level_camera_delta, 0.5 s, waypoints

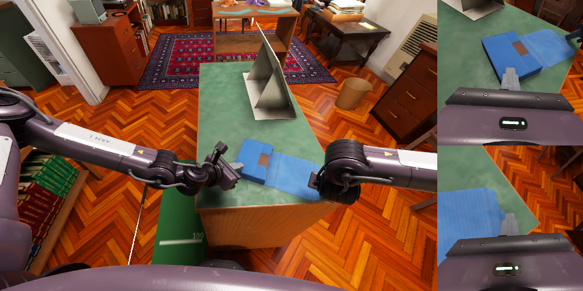R 351 530 265, 43 79 43, 85 -20 -49, 0. L 64 503 318, 65 56 51, 62 -1 -78, 0. Base. Camera 547, -1 77 63, 100 1 0

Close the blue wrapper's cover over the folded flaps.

R494496502500499501501 L498507500499500502501 B500500500
